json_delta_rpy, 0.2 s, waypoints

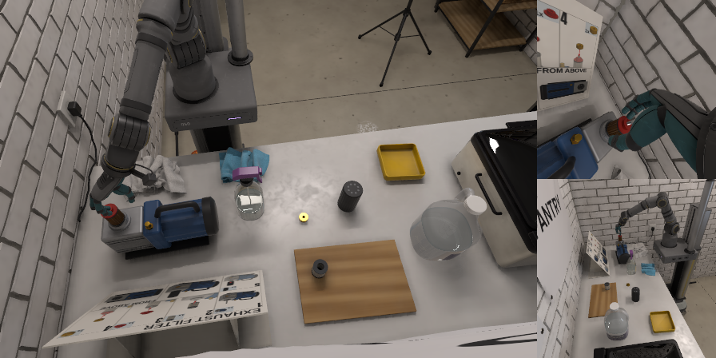R 502 -174 250, 0 0 -100, 39 -92 0, 42, tips 13 12 104, 18 67 105, 4 66 105. Base. Camera 879 139 923, -51 6 -86, 14 99 -2

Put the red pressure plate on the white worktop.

{"arm": {"position": {"x": -13.0, "y": -42.7, "z": -0.2}, "rotation": {"roll": -0.2, "pitch": 0.0, "yaw": -0.1}, "thumb": {"thumb_x": 0.0, "thumb_y": -0.5, "thumb_z": 0.0}, "index": {"index_x": 0.0, "index_y": -0.3, "index_z": 0.0}, "middle": {"middle_x": 0.1, "middle_y": -0.7, "middle_z": -0.1}}, "base": {"forward": -0.1, "left": 0.0, "turn_left": 0.0}}
